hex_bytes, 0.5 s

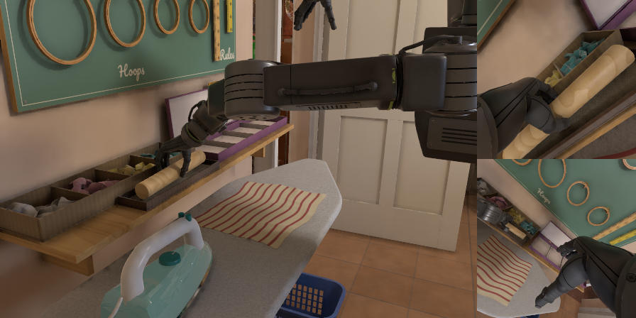R 198 -3 1124, 0 100 0, -87 0 50, 81, tips 13 -10 103, 18 89 104, 3 89 105, -11 90 102, -24 88 86. L -170 358 1026, -14 99 7, 89 16 -44, 34, tips 14 -17 105, 18 -63 105, 3 -63 105, -10 -63 102, -23 -60 92. Base. Camera 1366, 0 30 95, 100 0 0

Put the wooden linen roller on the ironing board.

8008008008008008000008008008008008008008008008008008008008008008007FA7E46687FD804828C42800800800800800800800800800800800800800800800800800800
